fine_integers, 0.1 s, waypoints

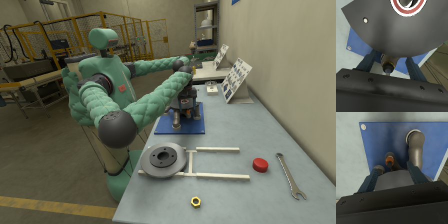R 620 -148 123, -1 3 -100, -96 -27 1, 72. L 552 73 123, 2 -3 -100, -95 -30 -1, 72. Base. Camera 729 -973 535, -24 86 -45, 97 21 -12
61973,-14786,12318,-24928,18892,432,7215,55213,7277,12296,25265,-18467,454,7236,0,0,0

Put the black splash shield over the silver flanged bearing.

61725,-14251,12127,-24789,18761,669,7167,55285,6732,12193,25129,-18294,700,7203,9,-1,0
